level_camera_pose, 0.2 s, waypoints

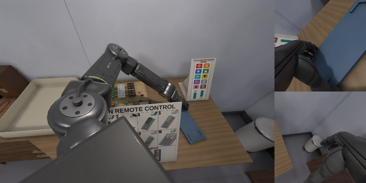R 456 220 68, 0 100 0, 80 0 60, 81, tips 13 -10 103, 18 89 104, 3 89 105, -11 90 102, -24 88 86. L 246 586 354, 1 100 0, -100 1 -8, 81, tips 18 10 102, 18 -99 99, 5 -97 102, -9 -94 100, -24 -87 86. Base. Head 53 49. Camera 599, 0 76 65, 100 0 0
R614555267500600500580500560081t500500500i500500500m500500500r500500500l500500500 L562646339501600500400501492081t500500500i500500500m500500500r500500500l500500500 B500500500 E500500

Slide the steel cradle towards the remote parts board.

R613555267500600500580500560081 L557647348500600500400500493043t490472502i499532507m500515502r500505502l500499500 B500500501
